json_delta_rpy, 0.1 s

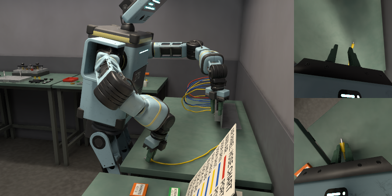R 210 -293 17, -31 14 -94, 38 93 1, 12. L 486 13 148, 2 5 -100, 80 -60 -2, 32. Base. Camera 449 -1335 577, -22 94 -26, 97 23 -1

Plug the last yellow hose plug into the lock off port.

{"right": {"grip": 0.00}, "left": {"position": {"x": 8.2, "y": -18.3, "z": -15.2}, "rotation": {"roll": -0.6, "pitch": 0.2, "yaw": 2.0}}}
